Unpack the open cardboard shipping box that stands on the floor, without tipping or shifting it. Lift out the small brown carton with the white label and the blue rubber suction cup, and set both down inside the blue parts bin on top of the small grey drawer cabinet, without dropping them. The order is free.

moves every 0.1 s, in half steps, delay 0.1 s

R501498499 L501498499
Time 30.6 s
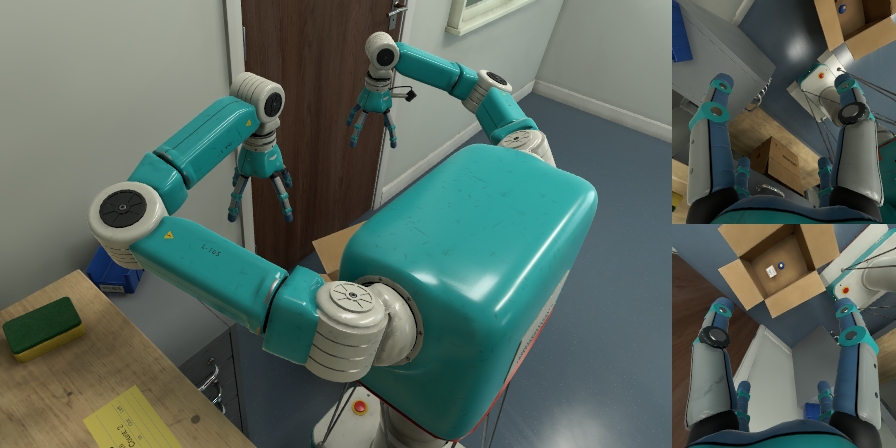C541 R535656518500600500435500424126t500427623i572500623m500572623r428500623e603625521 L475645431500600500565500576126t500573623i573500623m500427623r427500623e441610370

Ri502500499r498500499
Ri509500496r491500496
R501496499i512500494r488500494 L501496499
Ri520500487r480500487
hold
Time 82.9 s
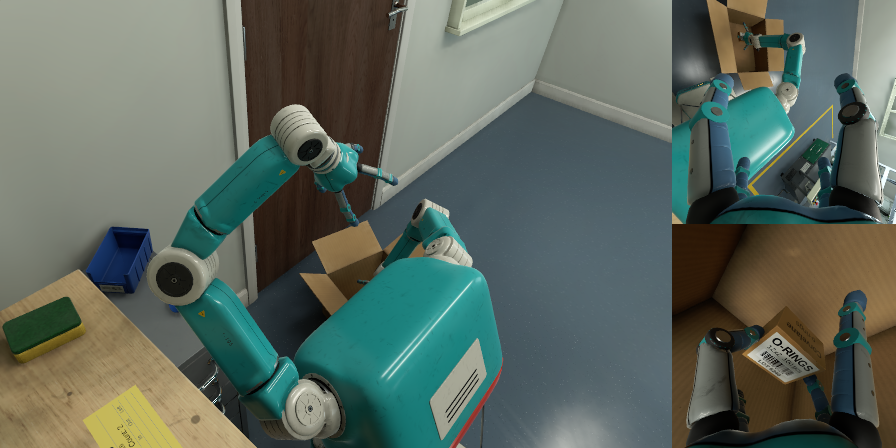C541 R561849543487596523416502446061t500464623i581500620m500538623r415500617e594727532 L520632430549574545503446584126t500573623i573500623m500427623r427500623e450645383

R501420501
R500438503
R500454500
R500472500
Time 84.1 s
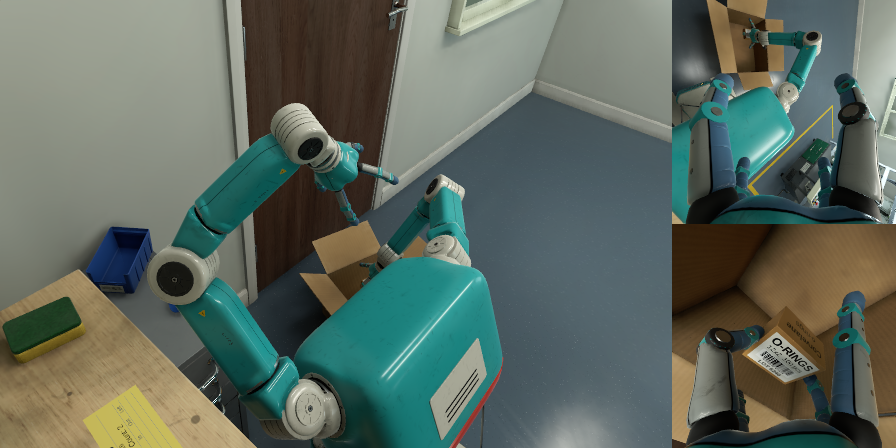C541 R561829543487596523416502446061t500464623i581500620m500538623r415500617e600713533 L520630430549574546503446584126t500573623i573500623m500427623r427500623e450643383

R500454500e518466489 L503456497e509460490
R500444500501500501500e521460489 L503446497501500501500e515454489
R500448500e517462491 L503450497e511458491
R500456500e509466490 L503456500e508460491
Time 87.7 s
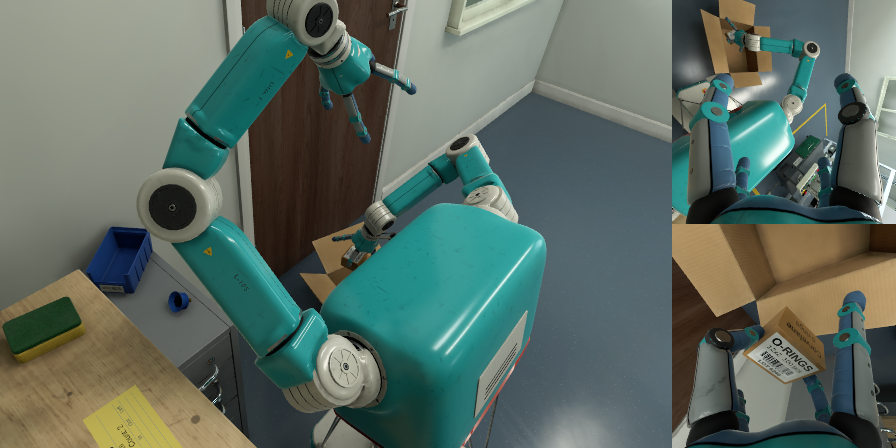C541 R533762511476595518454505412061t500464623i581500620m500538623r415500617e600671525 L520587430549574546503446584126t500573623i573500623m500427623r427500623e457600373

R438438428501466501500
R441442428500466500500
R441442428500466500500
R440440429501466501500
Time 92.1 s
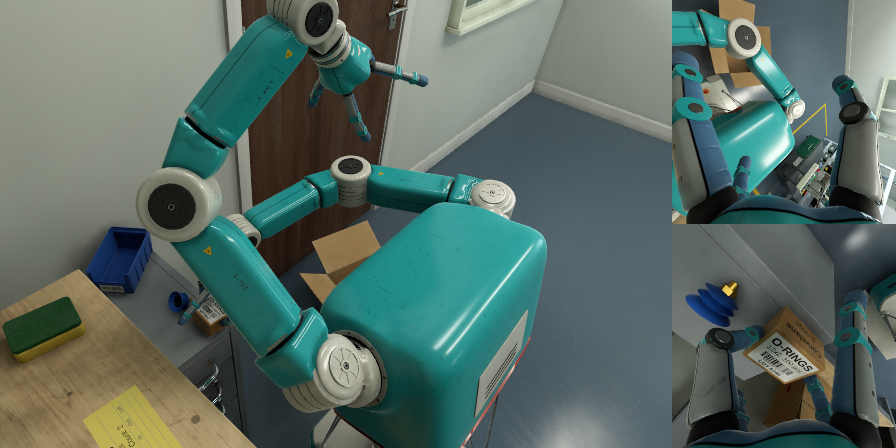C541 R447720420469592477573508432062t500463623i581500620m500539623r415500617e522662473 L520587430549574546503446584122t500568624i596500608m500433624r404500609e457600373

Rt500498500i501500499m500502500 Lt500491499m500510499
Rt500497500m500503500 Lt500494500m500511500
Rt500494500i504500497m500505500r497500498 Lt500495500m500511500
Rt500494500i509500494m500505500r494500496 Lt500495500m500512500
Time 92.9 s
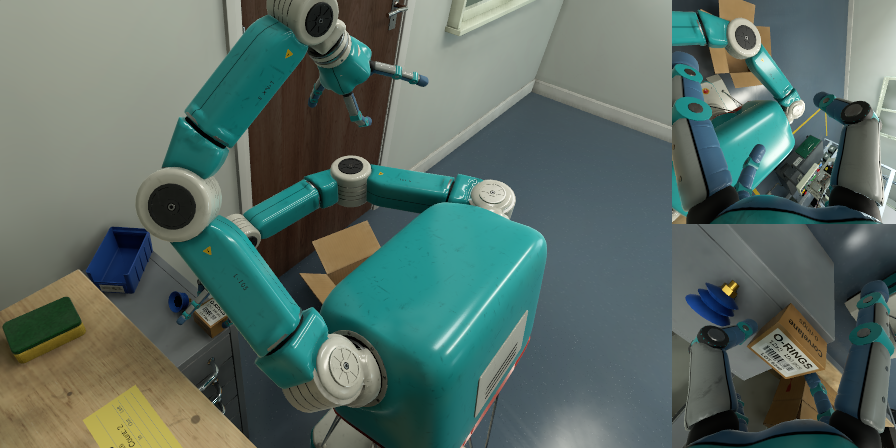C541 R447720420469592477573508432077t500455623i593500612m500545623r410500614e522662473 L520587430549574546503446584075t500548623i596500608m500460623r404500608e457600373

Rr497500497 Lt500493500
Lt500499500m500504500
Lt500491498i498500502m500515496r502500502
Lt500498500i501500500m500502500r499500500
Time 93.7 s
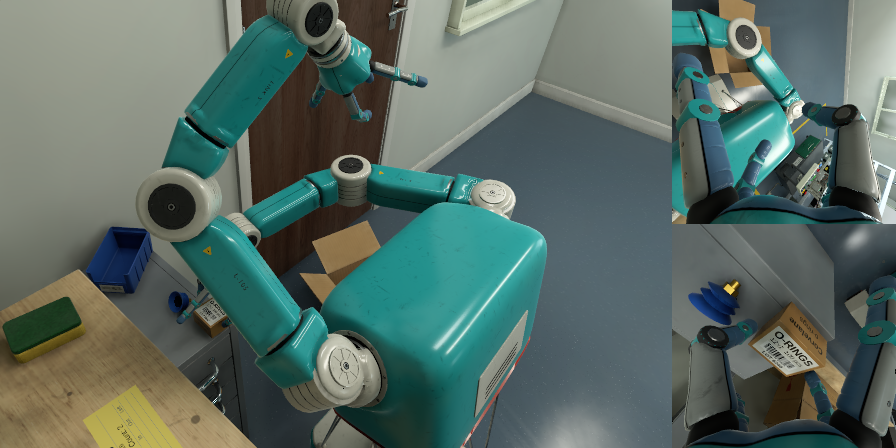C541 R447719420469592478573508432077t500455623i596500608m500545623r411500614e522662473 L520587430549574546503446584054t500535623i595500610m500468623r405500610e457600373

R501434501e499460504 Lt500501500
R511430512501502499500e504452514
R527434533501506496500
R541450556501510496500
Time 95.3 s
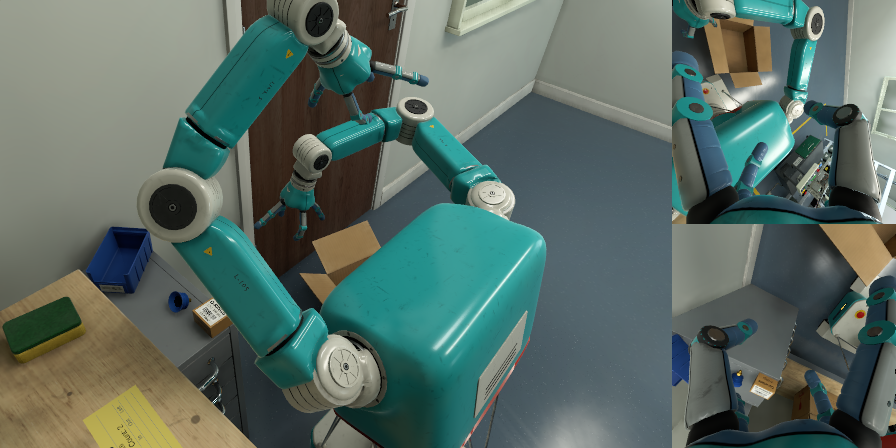C541 R488700477477597494547506412077t500455623i596500608m500545623r411500614e560644516 L520587430549574546503446584060t500537623i596500608m500463623r404500608e458600373

R561494582503514494500e572490525
R555496574503514494500e565490518
R547496564504512496500e557494514
R537496552504508496500e541492508
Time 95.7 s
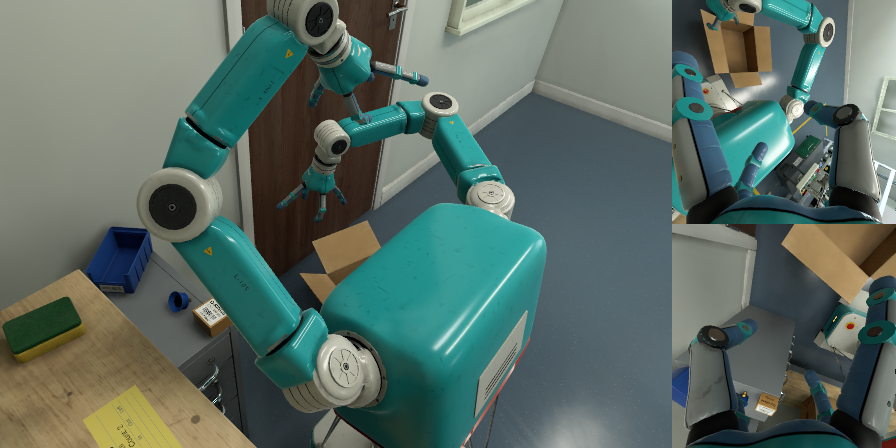C541 R500700495480598498537506407077t500455623i596500608m500545623r411500614e576643522 L520587430549574546503446584060t500537623i596500608m500463623r404500608e457600373

R525498538503506497500e530498506
R514496523501504499500e519498503
hold
R501496501
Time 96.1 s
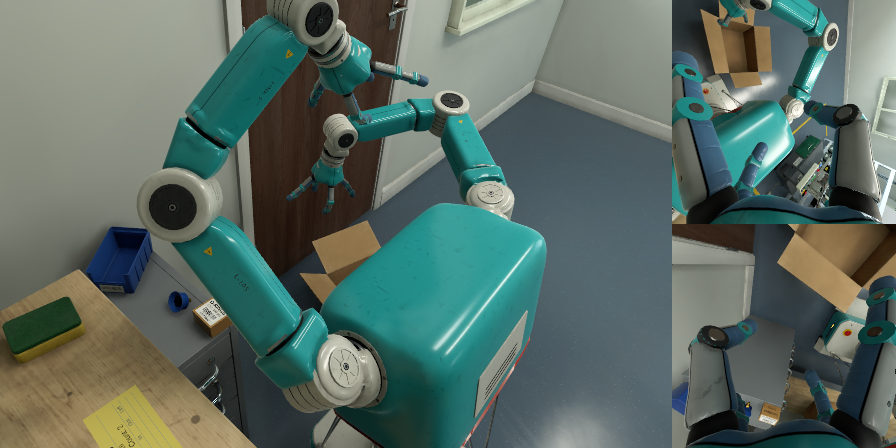C541 R505700502482598500534506406077t500455623i596500608m500545623r411500614e584642524 L520587430549574546503446584060t500537623i596500608m500463623r404500608e457600373

hold
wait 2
L501500501501502501500
L497504506502504504500
L495510512502506504500e497502500
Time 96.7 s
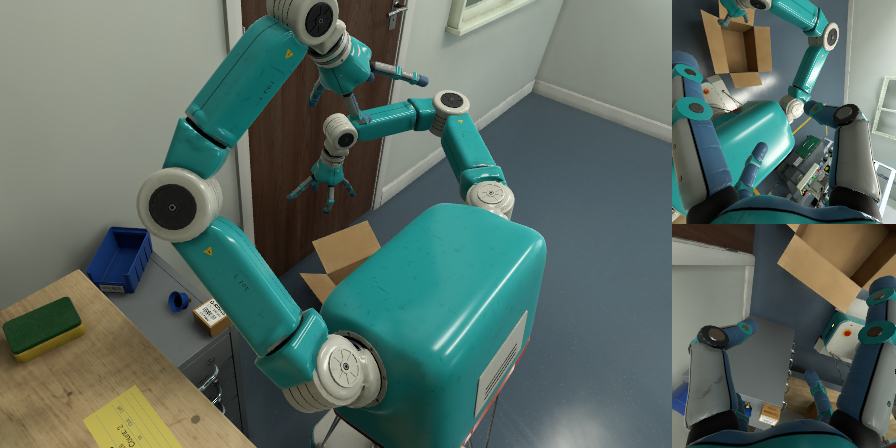C541 R505699502482598500534507406077t500455623i596500608m500545623r411500614e584642524 L520587430549574546504446584060t500537623i596500608m500463623r404500608e457601373

L491514516502508507500e497502497
L488518519505510510500e496504499
L486524525506514511500e496504499
L480530528506516514500e494506497
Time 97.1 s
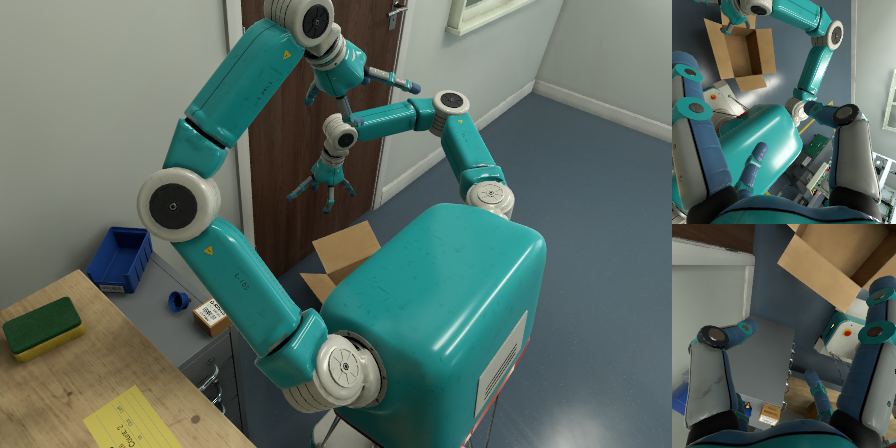C541 R505700502482598500534506406077t500455623i596500608m500545623r411500614e583642524 L518591434548576544514444582060t500537623i596500608m500463623r404500608e457601373

L476534529508518515500e493506499
L473540532506520517500e493506499
L468546536508522518500e493506499
L464550537508526518500e490510499
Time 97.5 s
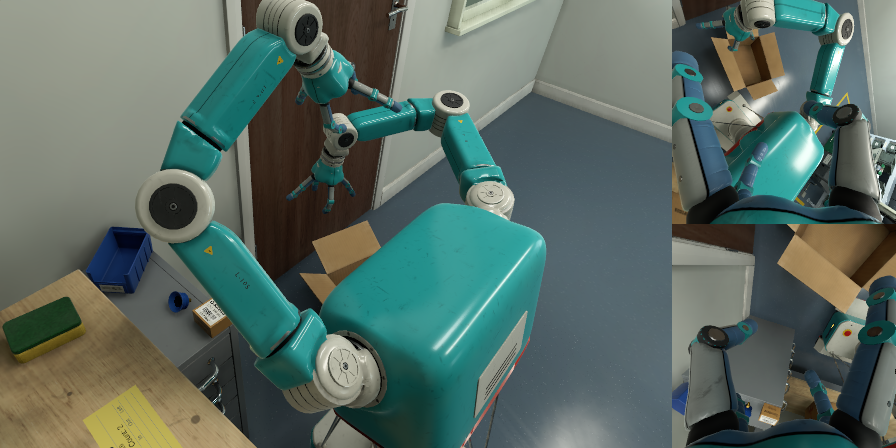C541 R505699502482598500534507406077t500455623i596500608m500545623r411500614e584642524 L513599440545579541530443576060t500537623i596500608m500463623r404500608e456602373

L456556536508528518500e489510498
L452560535509528519500e489510498
L449566532509530519500e489510498
L443570530508532521500e490510496
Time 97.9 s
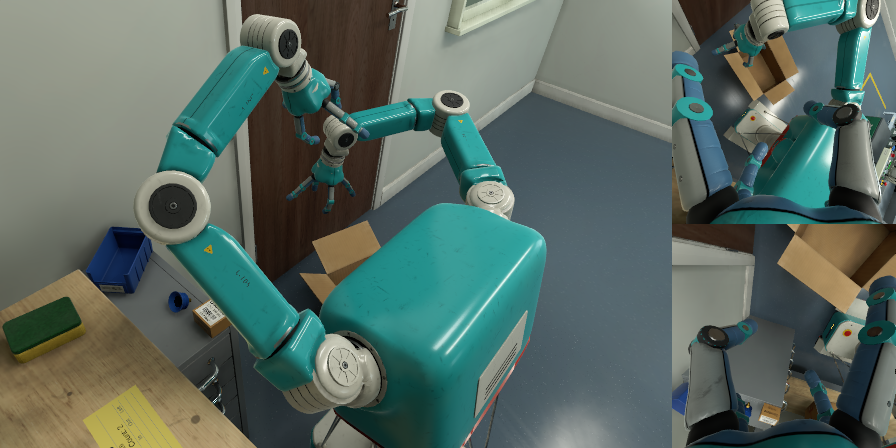C541 R505700502482598500534507406077t500455623i596500608m500545623r411500614e584642524 L503612449542583538552444564060t500537623i596500608m500463623r404500608e453604373

L438574527508534521500e488510495
L435576524509536519500e487512496
L432578519509536519500e487512494
L428582511509536519500e485514492
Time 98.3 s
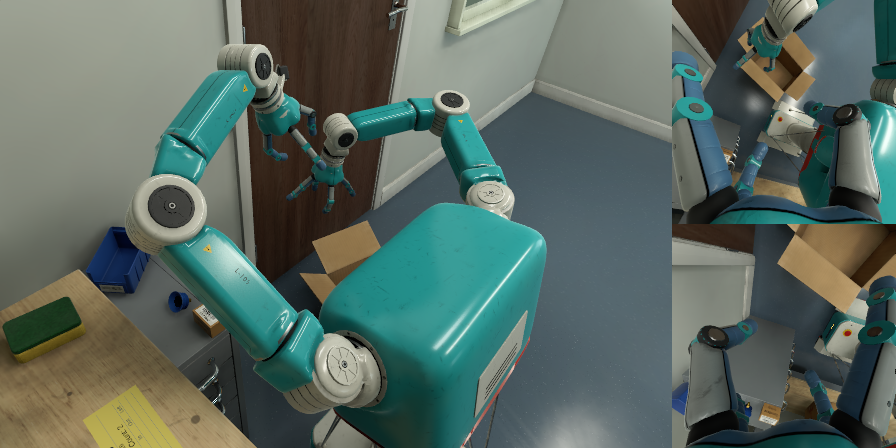C541 R505699502482598500534507406077t500455623i596500608m500545623r411500614e584641524 L489629455539586532574450544060t500537623i596500608m500463623r404500608e451607372

L425584505508536518500e485514492
L423584498507536519500e487512494
L423582492508536518500e488510492
L424582485506536517500e488512492
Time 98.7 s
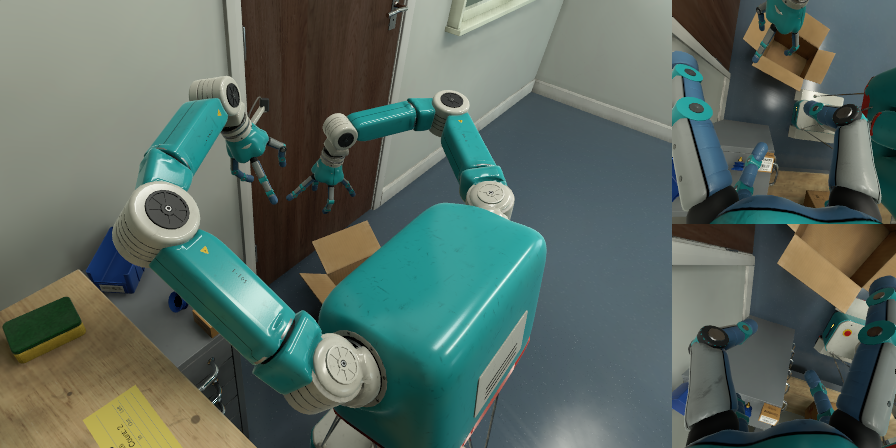C541 R505699502482598500534507406077t500455623i596500608m500545623r411500614e584641524 L472648457534590528590460519060t500537623i596500608m500463623r404500608e448610370

L425580478505536515500e488512492
L427576474505536515500e488512492
L429574468504534514500e488512492
L432570465502532513500e490512491
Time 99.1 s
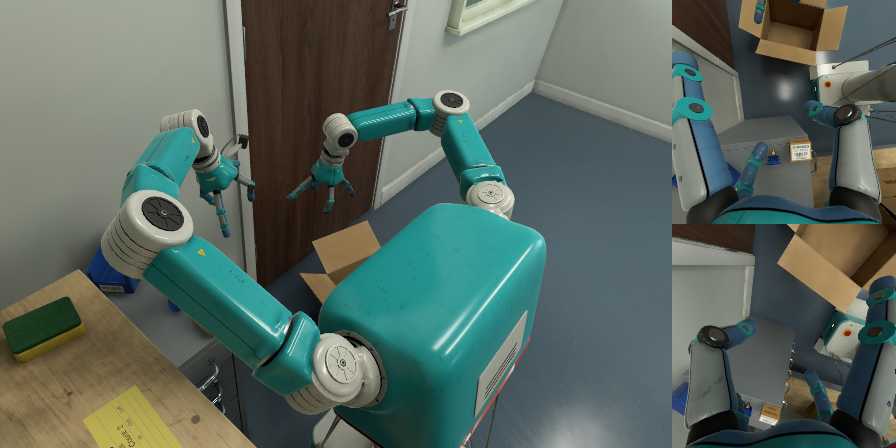C541 R505699502482598500534506406077t500455623i596500608m500545623r411500614e583642524 L455667452531592523595470492060t500537623i596500608m500463623r404500608e445613368

L434566462503532511500e490512491
L440560459503530511500e490510491
L447554457502528510500e492508490
L451550458502526510500e493508493
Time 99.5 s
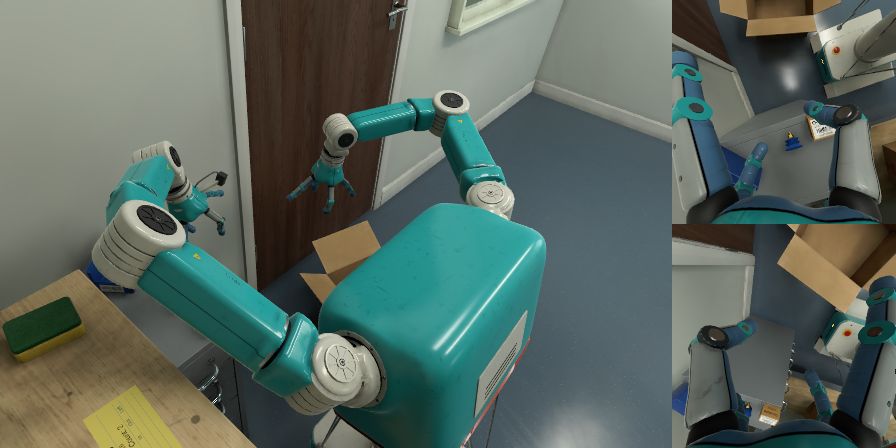C541 R505699502482598500534506406077t500455623i596500608m500545623r411500614e584642524 L440682444528594518593479469060t500537623i596500608m500463623r404500608e443615366

L456544460500524508500e493508493
L460536461499522507500e495506493
L467532465500518506500e496506496
L473526470500514506500e496504496
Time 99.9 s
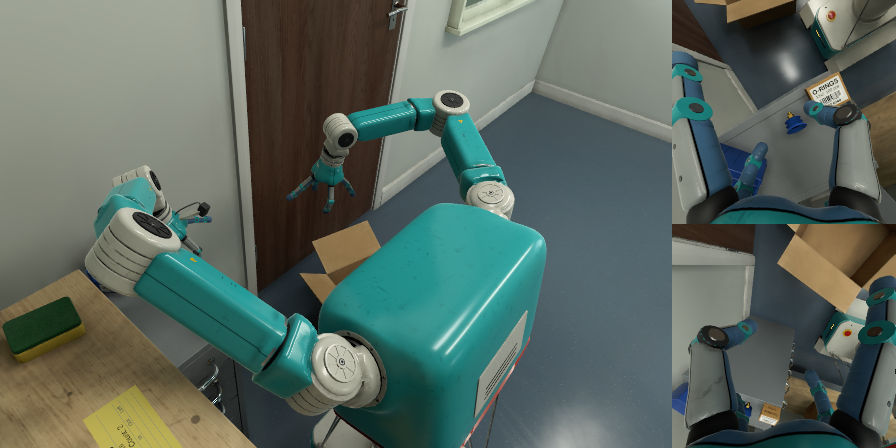C541 R505699502482598500534507406077t500455623i596500608m500545623r411500614e584642524 L430693435525596513586484452060t500537623i596500608m500463623r404500608e441617364

L479520473499512504500e496504496
L485514478500510503500e496504499
L489508488501506501500e499502499
L495502493
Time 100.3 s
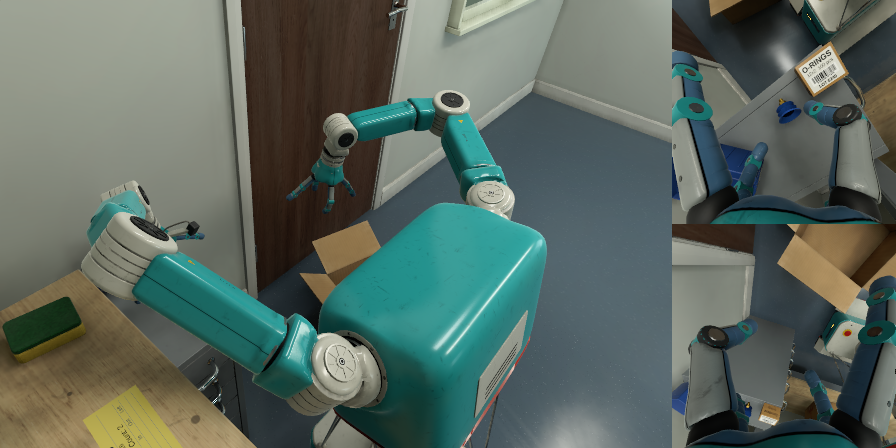C541 R505699502482598500534507406077t500455623i596500608m500545623r411500614e584641524 L425698429523597511581487444060t500537623i596500608m500463623r404500608e440618363

hold
L501496499499500501500
hold
hold
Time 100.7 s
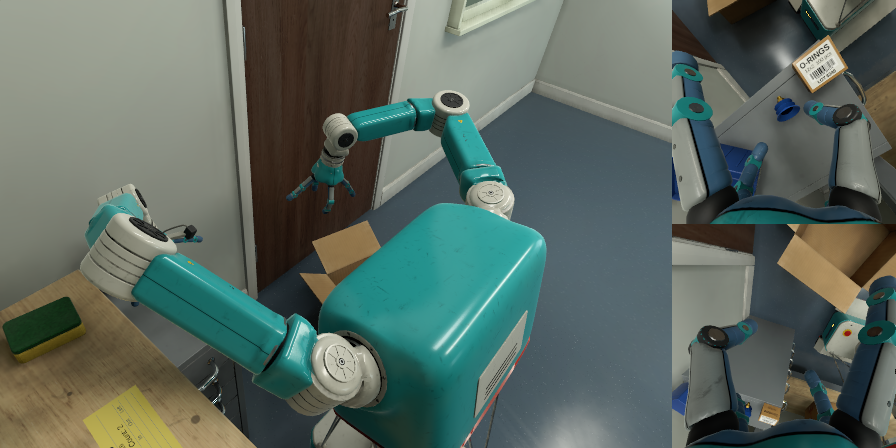C541 R505700502482598500534506406077t500455623i596500608m500545623r411500614e583642524 L424699428523597511581487443060t500537623i596500608m500463623r404500608e440618363

L499516499501502501500
L499536499501504501500e484530494
L497550497501504501500e476546491
L497558497502504504500e476550491
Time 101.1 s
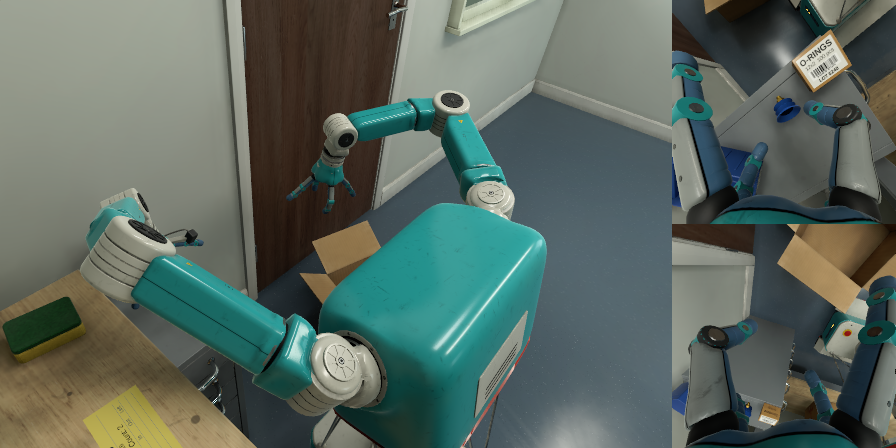C541 R505700502482598500534506406077t500455623i596500608m500545623r411500614e584642524 L424703429522597511580488441060t500537623i596500608m500463623r404500608e439621363

L500558500502504504500e478550494
L503552500e481548497
L504544501501502501500e487538499
L506538503
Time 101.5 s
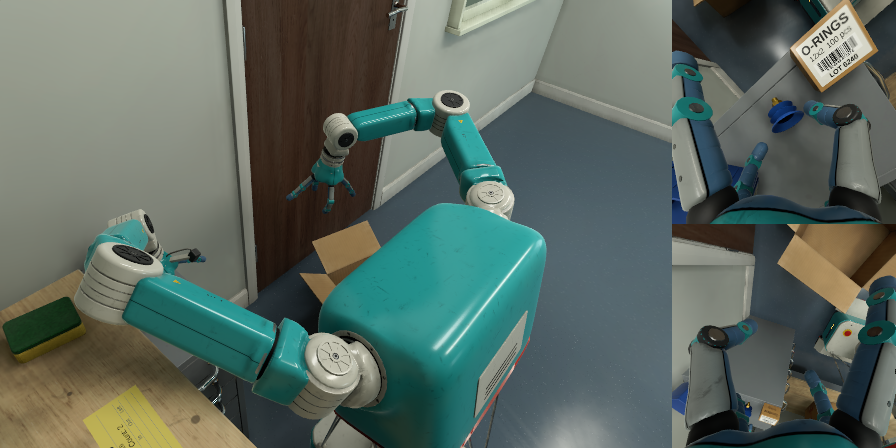C541 R505699502482598500534507406077t500455623i596500608m500545623r411500614e584642524 L423716428521597511579490439060t500537623i596500608m500463623r404500608e434631362

L506528503
L506522500
L503510500
hold
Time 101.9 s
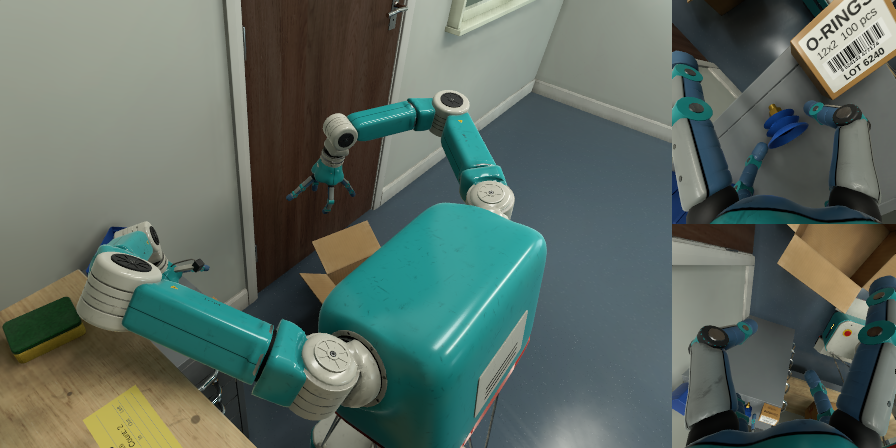C541 R505700502482598500534506406077t500455623i596500608m500545623r411500614e584641524 L424723429521597511578490439060t500537623i596500608m500463623r404500608e433636363

hold
L501496499t500493500m500504500
Lt500494501m500503501
Lt500494501m500503501
Lt500493500m500503501
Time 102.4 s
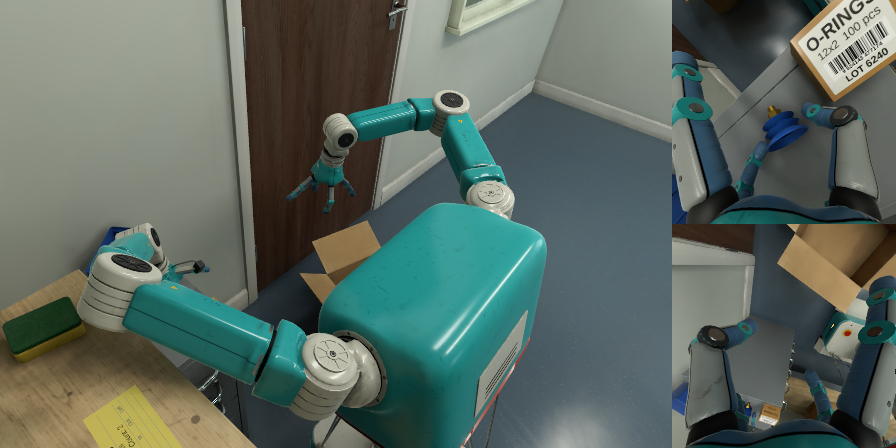C541 R505700502482598500534506406077t500455623i596500608m500545623r411500614e584641524 L424724429521597511578490439053t500532623i596500608m500465623r404500608e433636363

Lt500492499m500503501
Lm500503501
Lm500503501
Lt500498500m500503501
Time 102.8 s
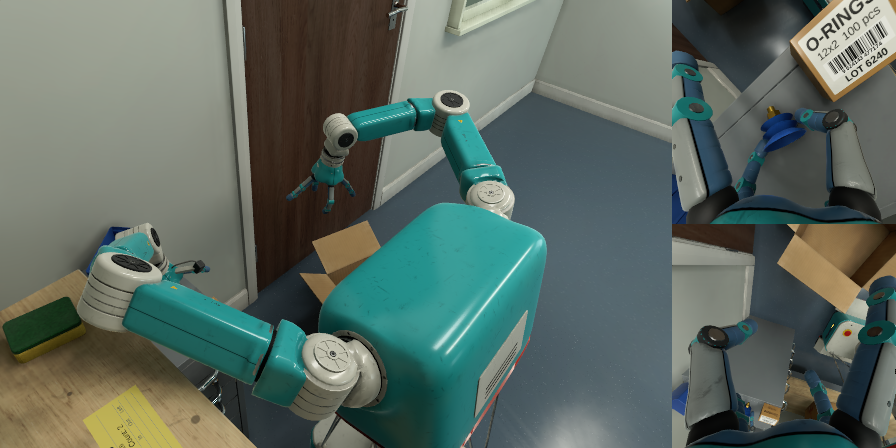C541 R505700502482598500534506406077t500455623i596500608m500545623r411500614e584641524 L424724429521597511578490439043t500524623i596500608m500468625r404500608e433636363

Lt500497500
Lt500497499m500503501
Lt500496499
Lt500496498m500504500
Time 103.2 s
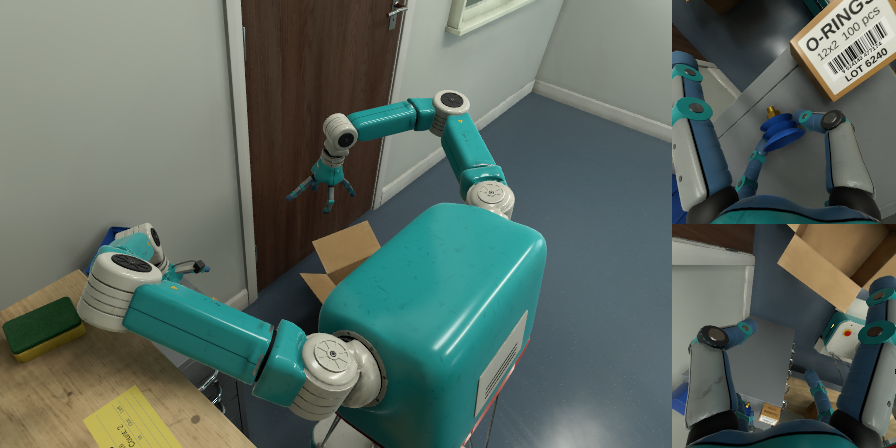C541 R505700502482598500534506406077t500455623i596500608m500545623r411500614e584641524 L424724429521597511578490439041t500523623i596500608m500469626r404500608e433636363

L500494500t500497498m500505500
L500480500500494500500
L500464500500488500500t500499498
L503454500500482500500
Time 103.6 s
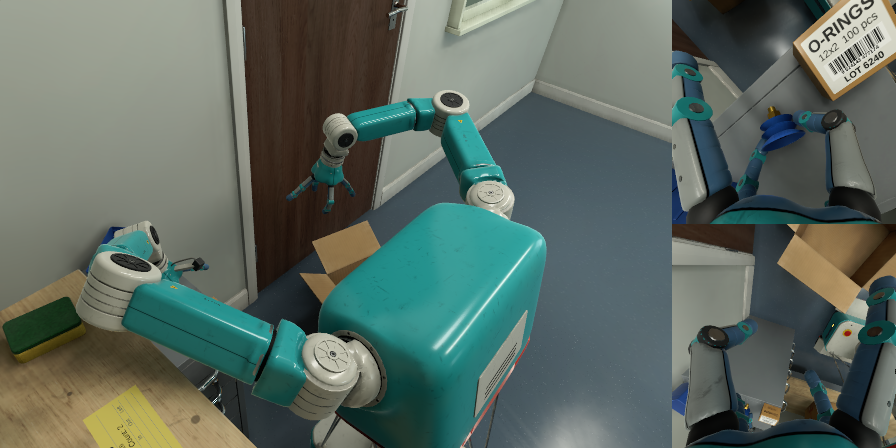C541 R505700502482598500534506406077t500455623i596500608m500545623r411500614e584642524 L424721429520597512580490441040t500523622i596500608m500469627r404500608e433635363

L504452501500478500500
L503450503500472500500e512460489
L503448503500468500500
L500448506500466500500
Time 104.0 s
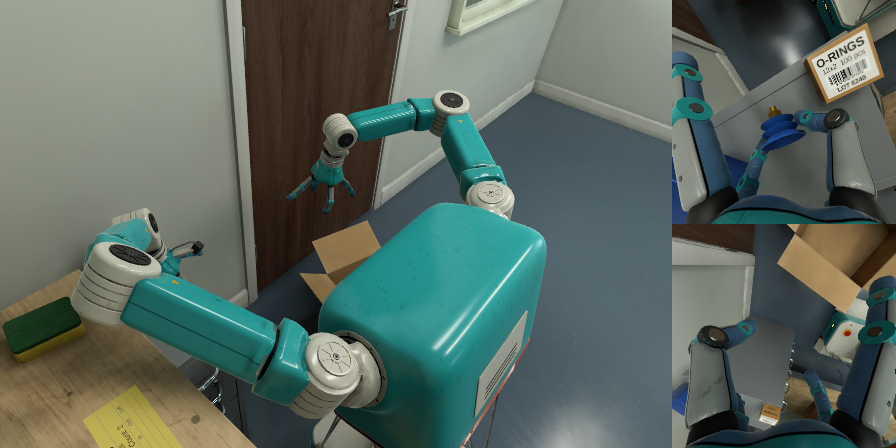C541 R505700502482598500534506406077t500455623i596500608m500545623r411500614e583642524 L425711430518597515590490457041t500523622i596500608m500469627r404500608e435628360

L499454507501466499500
L496460510503466500500
L495466512504466498500
L494472513503466497500
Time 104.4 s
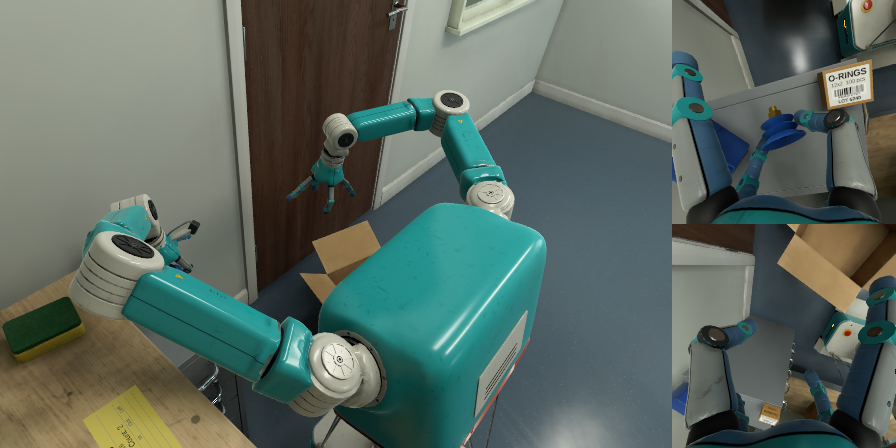C541 R505699502482598500534506406077t500455623i596500608m500545623r411500614e584642524 L424701432513597522598490485041t500523622i596500608m500469627r404500608e437621358

L492476515503466497500
L494482519504464498500
L491484522506464497500
L490486523506464497500e502500507
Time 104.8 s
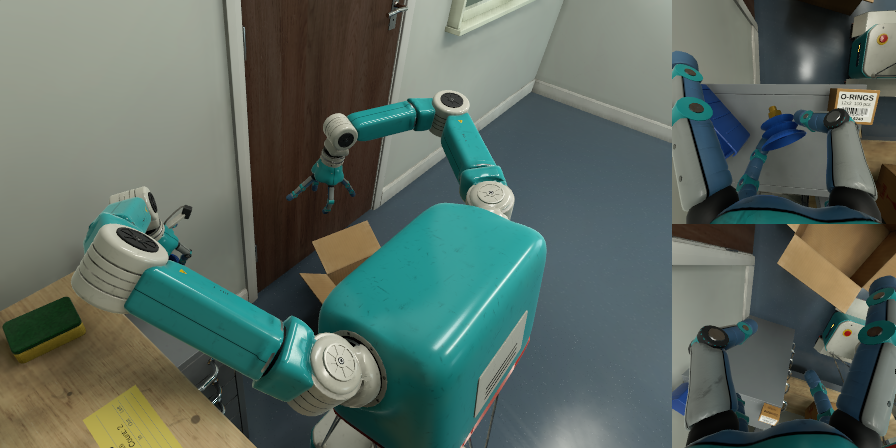C541 R505699502482598500534507406077t500455623i596500608m500545623r411500614e584642524 L422698436509596526599488509041t500523622i596500608m500469627r404500608e438618358

L488490522507464498500
L487494523507464498500
L486492525506464497500
L483494522506466497500e501506514
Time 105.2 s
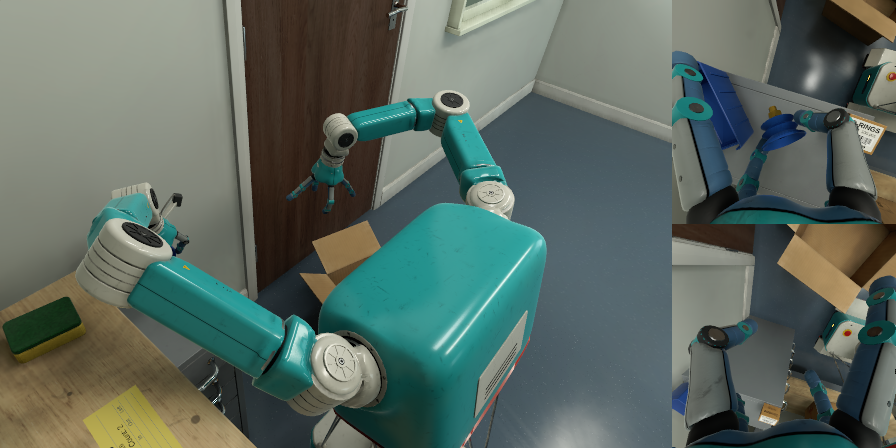C541 R505700502482598500534506406077t500455623i596500608m500545623r411500614e584642524 L418696442502594533591484538041t500523622i596500608m500469627r404500608e440618362

L478494521507466498500e499508510
L478496521507464495500
L477496522507464495500
L474500520507464498500e501508517
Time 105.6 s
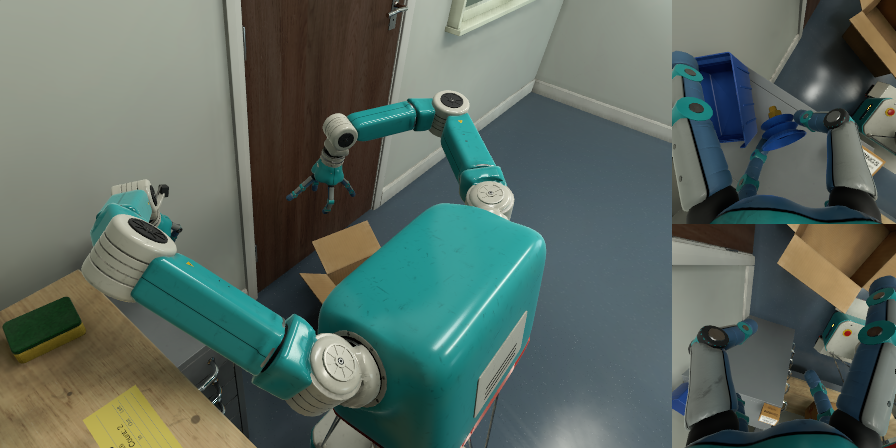C541 R505699502482598500534507406077t500455623i596500608m500545623r411500614e584642524 L413696448496593537577479560041t500523622i596500608m500469627r404500608e440619365

L471502520507464498500e499512518
L468500520506464497500e503512524
L468500520506464497500e500516524
L466502520506464497500e500520521
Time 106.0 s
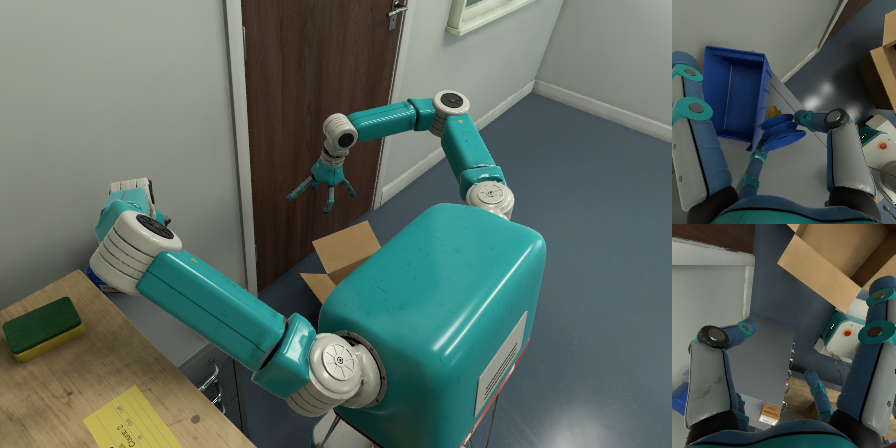C541 R505700502482598500534506406077t500455623i596500608m500545623r411500614e584642524 L407697452488591539560475576041t500523622i596500608m500469627r404500608e440621368

L463504517507464498500
L460506518506464497500
L460504520506464497500
L458506519507466498500e500534527
